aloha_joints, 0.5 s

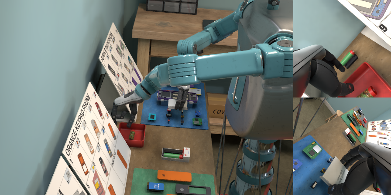R joints 30 54 -54 130 60 -58 -29, 316 -127 70, 14 -1 -99, 5 100 0, 53, tips 15 13 124, 21 81 125, 4 81 125. L joints 89 11 -118 88 -141 67 -83, 534 44 61, 6 13 -99, -100 4 -6, 20, tips 15 -22 125, 15 -71 125, 7 -43 74. Torso joints 355. Base. Camera 478 1565 961, -2 -89 -46, -100 -2 6
[1.556, 0.186, -2.064, 1.542, -2.468, 1.164, -1.449, 0.21, 0.015, -0.022, 0.125, 0.015, -0.071, 0.125, 0.007, -0.043, 0.074, 0.525, 0.934, -0.950, 2.268, 1.048, -1.013, -0.510, 0.56, 0.015, 0.013, 0.124, 0.021, 0.081, 0.125, 0.004, 0.081, 0.125, 0.355, 0.000, 0.000, 0.000]

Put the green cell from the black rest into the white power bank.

[1.475, 0.214, -1.979, 1.202, -2.406, 0.720, -1.579, 0.21, 0.015, -0.022, 0.125, 0.015, -0.071, 0.125, 0.007, -0.043, 0.074, 0.524, 0.935, -0.949, 2.269, 1.048, -1.013, -0.509, 0.40, 0.018, 0.056, 0.111, 0.020, 0.052, 0.118, 0.004, 0.065, 0.121, 0.355, 0.000, 0.000, 0.000]
